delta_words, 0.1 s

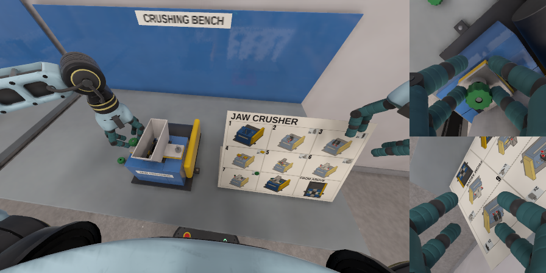R 355 234 174, 1 100 0, -42 0 91, 36, tips 19 -26 131, 19 26 131, -19 26 131, -19 -26 131. L -251 367 275, 0 100 0, 75 0 66, 18, tips 19 17 131, 19 -17 131, -19 -19 132, -19 21 132. Camera 549, 0 79 61, 100 0 0

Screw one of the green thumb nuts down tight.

R right 0 open 1t500500501i500500500m500500500r500501500 L right 0 tipaway 0 open 1t500500500i500499500m500508497r500490497
